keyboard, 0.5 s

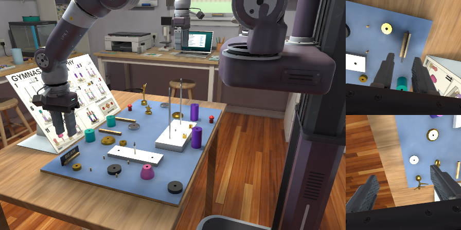R 41 167 1173, 0 100 0, -33 0 -94, 94. L -331 354 688, 1 100 -1, -95 1 32, 34. Base. Camera 471, 0 40 92, 100 0 0

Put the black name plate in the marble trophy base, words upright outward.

L> a3 f42 w1 e1
